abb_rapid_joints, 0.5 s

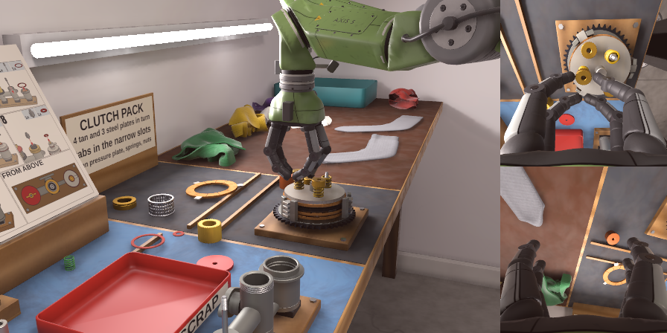R joints 21 -26 88 43 132 132 14, 455 -338 141, 1 0 -100, -12 99 0, 126, tips 18 -74 147, 18 74 147, -18 74 147, -18 -74 147. L joints -37 -27 95 26 38 -115 64, 404 -43 106, 0 0 -100, -98 19 0, 26, tips 18 21 147, 18 -21 147, -18 -10 143, -18 8 143. Torso joints 783. Base. Camera 248 833 391, 25 -92 -29, -96 -26 -1
T_ROB_R: MoveAbsJ [20.6,-25.6,87.7,42.7,132.0,131.8,14.2], vmax, fine, tool0;
T_ROB_R: g_MoveTo 126.1;
T_ROB_R: Set_thumb [18.4,-73.8,146.7];
T_ROB_R: Set_index [18.4,73.7,146.7];
T_ROB_R: Set_middle [-18.4,73.7,146.7];
T_ROB_R: Set_ring [-18.4,-73.7,146.7];
T_ROB_L: MoveAbsJ [-36.7,-26.6,95.4,25.6,38.4,-115.4,64.0], vmax, fine, tool0;
T_ROB_L: g_MoveTo 26.1;
T_ROB_L: Set_thumb [18.2,21.2,146.8];
T_ROB_L: Set_index [18.4,-20.9,147.3];
T_ROB_L: Set_middle [-18.4,-9.6,142.6];
T_ROB_L: Set_ring [-18.4,8.5,142.9];
Set_torso [782.6];
Set_base [0.0,0.0,0.0];

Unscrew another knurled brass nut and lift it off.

T_ROB_L: MoveAbsJ [-36.5,-20.9,87.9,29.4,40.4,-118.8,21.2], vmax, fine, tool0;
T_ROB_L: g_MoveTo 27.2;
T_ROB_L: Set_thumb [18.2,22.3,146.9];
T_ROB_L: Set_index [18.4,-21.5,146.5];
T_ROB_L: Set_middle [-18.4,-20.4,146.0];
T_ROB_L: Set_ring [-18.4,20.4,146.3];
